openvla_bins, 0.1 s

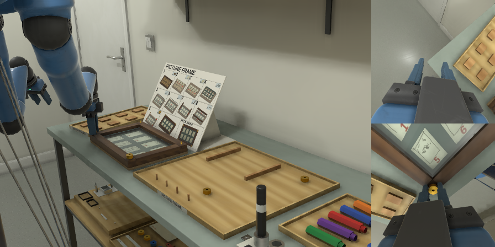R -369 28 1781, 6 95 31, -8 32 -94, 24. L -631 -100 1965, 20 60 77, 96 4 -28, 46. Base. Camera 1470, -5 -95 -31

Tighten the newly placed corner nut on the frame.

128 128 128 129 133 130 1 128 128 128 128 128 128 125 128 128 128
